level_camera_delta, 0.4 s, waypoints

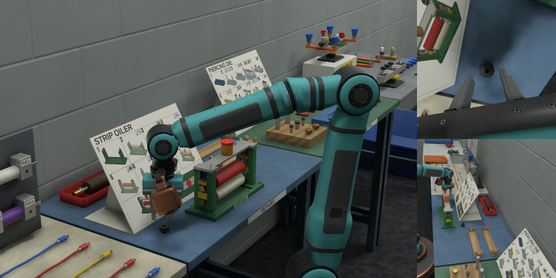R -124 850 1711, 0 100 1, 100 0 -4, 46. Base. Camera 1724, 0 34 94, 100 0 0

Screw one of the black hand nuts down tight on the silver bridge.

R501538499500500500500
